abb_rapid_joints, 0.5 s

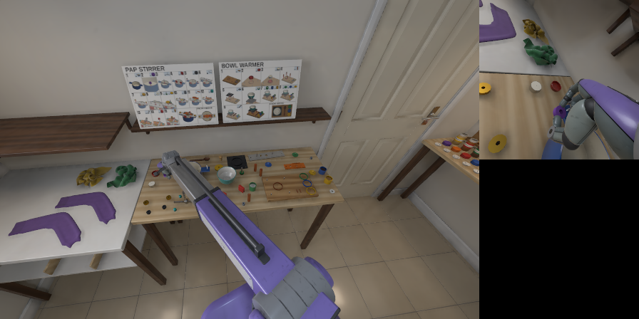R joints -13 81 240 9 -44 -14, 845 214 99, 1 1 -100, 93 38 1, 2, tips 17 31 105, 18 64 105, 7 32 73, -8 29 66, -17 31 58. Torso joints 708. Base. Camera 31 136 892, 66 -31 -69, -43 -90 0
MoveAbsJ [-12.6,81.3,239.7,8.9,-44.4,-13.8], vmax, fine, tool0;
g_MoveTo 2.4;
Set_thumb [17.4,30.5,104.5];
Set_index [18.1,63.6,104.6];
Set_middle [6.5,32.4,72.7];
Set_ring [-8.2,28.8,65.7];
Set_little [-17.1,30.8,58.3];
Set_torso [707.6];
Set_base [0.0,0.0,0.0];

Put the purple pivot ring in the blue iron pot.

MoveAbsJ [-4.7,80.2,226.1,8.3,-42.9,-11.6], vmax, fine, tool0;
g_MoveTo 0.0;
Set_thumb [17.6,34.1,102.8];
Set_index [19.1,59.0,103.5];
Set_middle [6.4,32.3,73.3];
Set_ring [-8.7,29.0,63.8];
Set_little [-16.3,31.0,59.6];
Set_base [0.0,0.1,0.0];
